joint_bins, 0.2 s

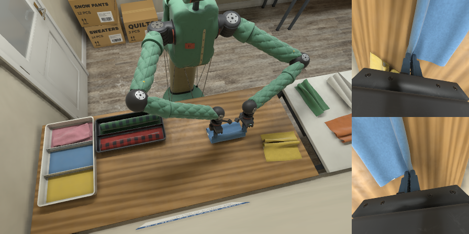R joints 98 24 -117 112 -118 66 7, 727 23 76, 39 1 -92, 92 1 39, 4. L joints 72 55 -87 120 53 -76 -21, 723 235 74, 39 1 -92, -92 -1 -39, 4. Torso joints 678. Base. Camera 1083 -339 1272, -42 9 -90, 21 98 1

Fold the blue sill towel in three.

124 127 124 139 100 135 150 10 121 133 125 140 101 133 141 10 128 128 128 128
